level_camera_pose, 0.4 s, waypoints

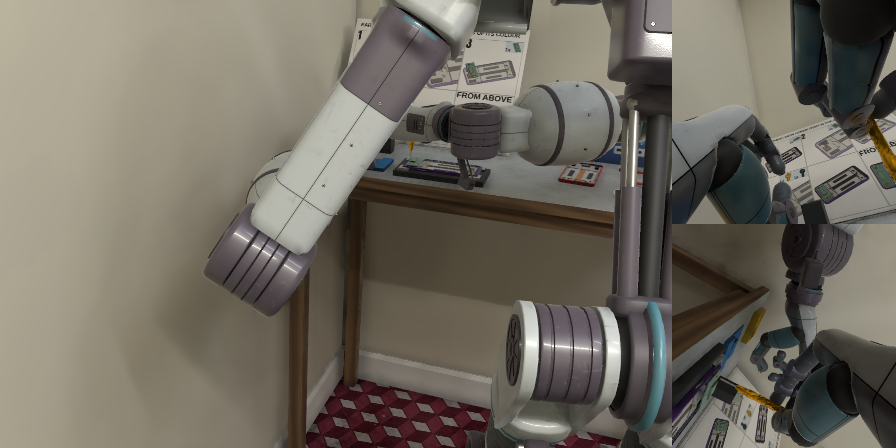R 165 316 1389, 17 8 98, -98 -3 18, 3, tips 21 44 153, 34 68 155, 8 68 154. L 85 350 1493, 44 36 82, 4 91 -42, 3, tips 24 -41 133, 27 -75 135, 9 -54 93. Base. Camera 1254, 1 37 93, 100 -3 0
R541579597517508598402497518003t500500500i500500500m500500500 L521588623544536582504591458003t500500500i500500500m500500500 B500500500

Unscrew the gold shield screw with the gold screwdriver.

R541579597538508592408497539000t501514496i499493498m500495497 Li500499500m500500499
